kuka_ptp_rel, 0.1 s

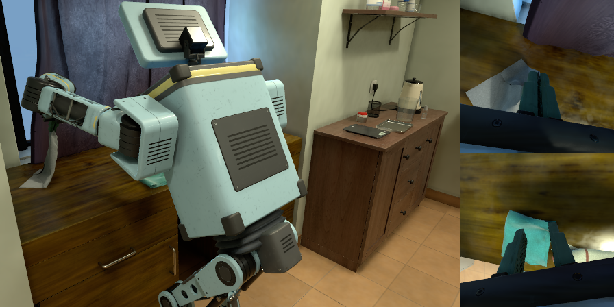R joints 108 41 -78 130 69 -81 72, 442 -89 902, 30 28 -91, 29 -94 -19, 30. L joints 134 25 -113 67 80 -58 50, 751 221 946, 55 9 -83, 5 -100 -7, 2. Torso joints 367. Base. Camera -728 745 1399, 64 -69 -36, -72 -69 4

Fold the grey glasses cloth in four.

R: PTP_REL {A1 0.14, A2 -0.08, A3 -0.31, A4 0.69, A5 -2.18, A6 0.08, A7 0.12}
L: PTP_REL {A1 1.47, A2 -0.42, A3 0.01, A4 0.55, A5 1.42, A6 -1.49, A7 -0.13}
L: GRIP(3.6)
SET_torso({t1 -1.2})
